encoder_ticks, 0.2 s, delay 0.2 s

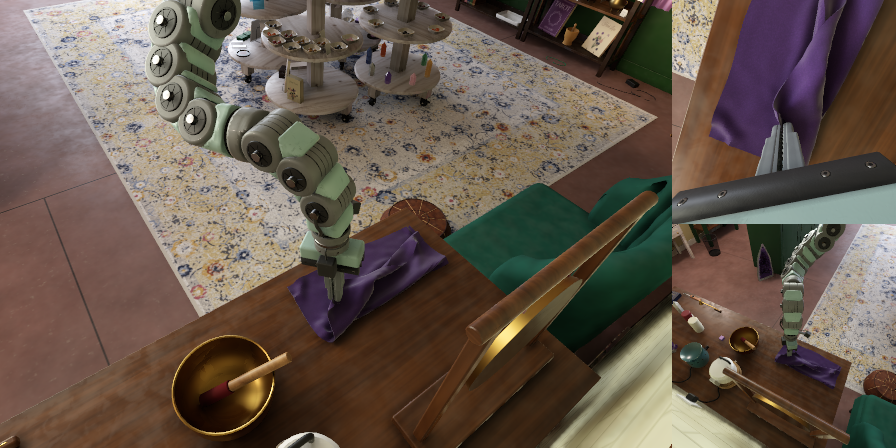R joints -14 -2 22 27 43 -31 80, 490 -4 48, 12 3 -99, 79 60 11, 3. Torso joints 565. Base. Camera 854 -314 775, -52 43 -74, 59 80 5
1894,2030,2297,2360,2532,1697,2958,3,565,0,0,2048

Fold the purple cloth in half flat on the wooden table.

1975,1983,2358,2386,2604,1750,2828,5,565,0,0,2048
